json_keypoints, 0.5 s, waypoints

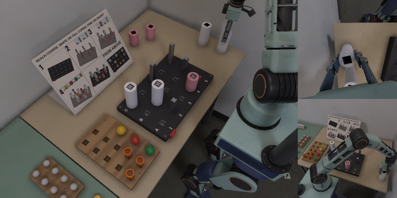R 336 -449 106, -1 0 -100, -26 97 0, 50. Camera 84 574 929, 33 -46 -82, -80 -59 0
{"arm": {"points": [336.7, -448.9, 226.5, 345.3, -482.9, 106.5, 326.9, -415.1, 106.5]}}

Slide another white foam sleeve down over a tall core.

{"arm": {"points": [338.0, -444.1, 280.5, 345.3, -473.7, 160.5, 329.3, -414.9, 160.5]}}
